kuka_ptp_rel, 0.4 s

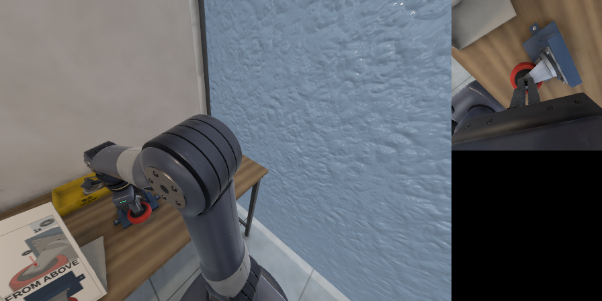R joints -14 16 91 0 72 -57, 433 97 110, 1 1 -100, 95 -32 1, 8. Torso joints 346. Base. Camera 1 92 585, 55 -57 -61, -72 -70 0

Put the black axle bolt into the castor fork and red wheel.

PTP_REL {A1 -0.01, A2 0.22, A3 -0.24, A4 -0.11, A5 0.24, A6 50.18}
GRIP(0.0)
